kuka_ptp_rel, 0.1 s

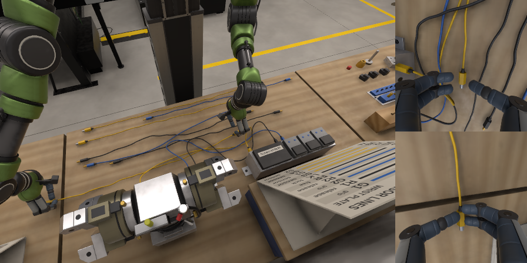R joints 48 43 17 -20 -79 -40, 436 -635 18, 22 0 -98, 98 -1 22, 4, tips 0 -10 128, 12 9 131, -12 12 131. L joints -21 -2 88 12 -110 28, 398 91 34, 21 3 -98, -97 -10 -22, 24, tips 0 21 130, 12 -20 131, -12 -20 131. Torso joints 818. Base. Camera 756 -206 691, -52 18 -84, 35 94 -1

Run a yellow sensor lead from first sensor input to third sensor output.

R: PTP_REL {A1 0.04, A2 1.48, A3 -2.97, A4 -0.13, A5 1.39, A6 0.50}
R: GRIP(0.0)
L: PTP_REL {A1 -0.21, A2 0.09, A3 -0.30, A4 0.07, A5 0.25, A6 0.17}
L: GRIP(23.9)
